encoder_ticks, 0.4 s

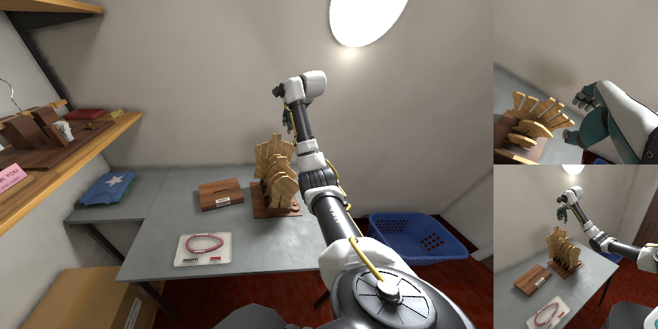R joints 60 41 77 20 -100 13, 542 -569 391, 4 -1 -100, 86 -51 4, 50, tips 15 14 124, 21 79 126, 4 79 125, -12 80 122, -27 82 109. Torso joints 361. Base. Head -33 36. Camera 80 -53 696, 66 -44 -61, -54 -84 1
2731,2520,2930,2274,911,2193,50,15,14,124,21,79,126,4,79,125,-12,80,122,-27,82,109,361,0,0,2048,1673,2458

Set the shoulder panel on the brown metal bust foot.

2790,2445,2905,2209,864,2168,50,15,14,124,21,79,126,4,79,125,-12,80,122,-28,83,109,361,0,0,2048,1673,2458
